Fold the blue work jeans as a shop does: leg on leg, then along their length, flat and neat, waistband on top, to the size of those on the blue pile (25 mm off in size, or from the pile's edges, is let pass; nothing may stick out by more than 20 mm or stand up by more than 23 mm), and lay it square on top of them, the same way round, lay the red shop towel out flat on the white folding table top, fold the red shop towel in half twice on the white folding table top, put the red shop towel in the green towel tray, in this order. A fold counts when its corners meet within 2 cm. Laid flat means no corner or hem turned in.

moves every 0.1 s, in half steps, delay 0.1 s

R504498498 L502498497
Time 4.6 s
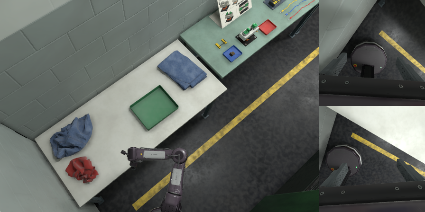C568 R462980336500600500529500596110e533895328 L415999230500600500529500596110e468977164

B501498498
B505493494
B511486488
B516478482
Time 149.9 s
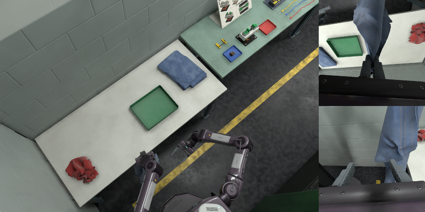C568 R533974338437541434428500569077e631894345 L478909331485594532410500457005e476831233

hold
hold
hold
hold
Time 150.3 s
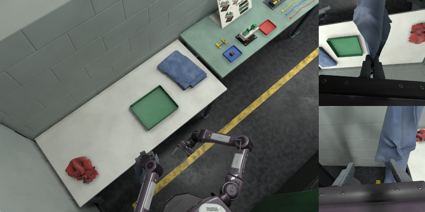C568 R533974338437541434428500569077e631894345 L478909331485594532410500457005e476831233

hold
hold
hold
hold
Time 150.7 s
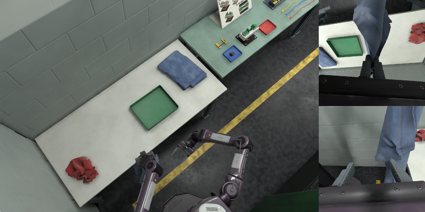C568 R533974338437541434428500569077e631894345 L478909331485594532410500457005e476831233

hold
hold
hold
hold
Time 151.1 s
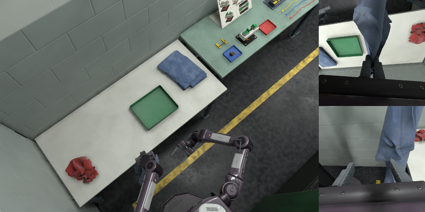C568 R533974338437541434428500569077e631894345 L478909331485594532410500457005e476831233

hold
hold
hold
hold
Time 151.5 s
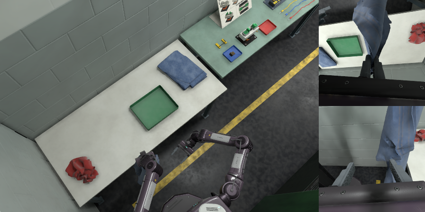C568 R533974338437541434428500569077e631894345 L478909331485594532410500457005e476831233

hold
hold
hold
hold
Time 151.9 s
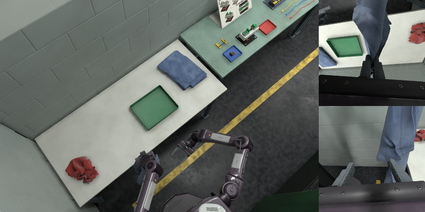C568 R533974338437541434428500569077e631894345 L478909331485594532410500457005e476831233

hold
hold
hold
hold
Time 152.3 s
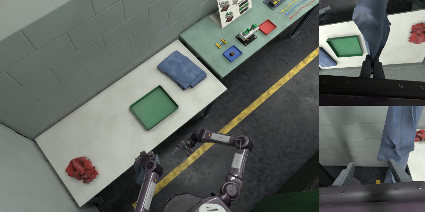C568 R533974338437541434428500569077e631894345 L478909331485594532410500457005e476831233

hold
hold
hold
hold
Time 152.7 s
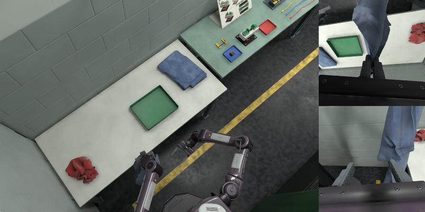C568 R533974338437541434428500569077e631894345 L478909331485594532410500457005e476831233

hold
hold
hold
hold
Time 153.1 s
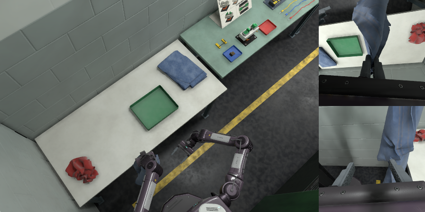C568 R533974338437541434428500569077e631894345 L478909331485594532410500457005e476831233

hold
hold
hold
hold
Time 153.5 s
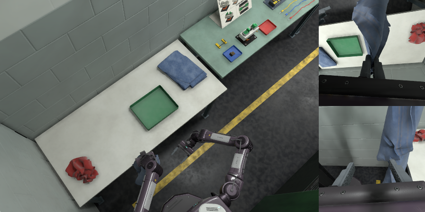C568 R533974338437541434428500569077e631894345 L478909331485594532410500457005e476831233

hold
hold
hold
hold
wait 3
